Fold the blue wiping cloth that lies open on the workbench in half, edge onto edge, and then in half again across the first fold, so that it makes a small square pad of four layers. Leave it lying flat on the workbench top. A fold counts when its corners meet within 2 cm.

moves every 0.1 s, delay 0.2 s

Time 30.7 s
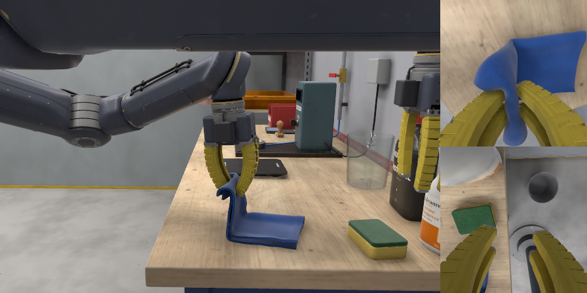C512 R574539370500600500484500401045e558485285 L508558412509600497595491471006e427528443

L512503497501500502500
L525508493502500505500
L530519491502500506500
L527528493502500505500e524497470
L518527496
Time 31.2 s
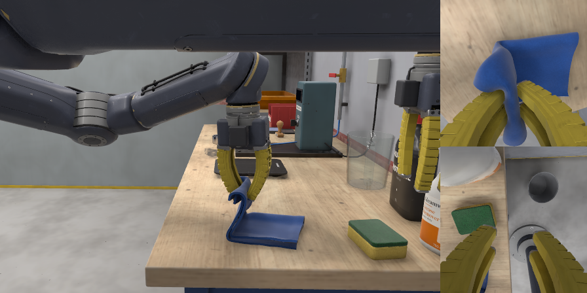C512 R574539370500600500483500401045e558485285 L515561410504600498596496471006e432526438

R500500500 L509520498501500501522
L502511499
hold
hold
hold
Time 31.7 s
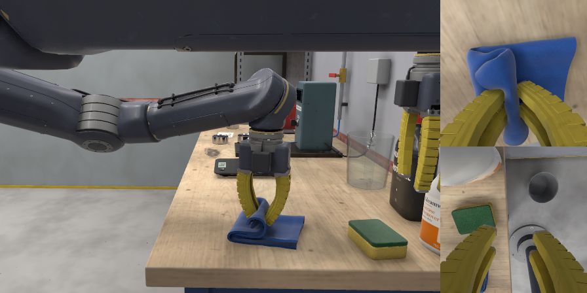C512 R574539370500600500484500401045e558485285 L521571408499600500596501471006e439527428

hold
hold
hold
hold
L507498498
L514495496
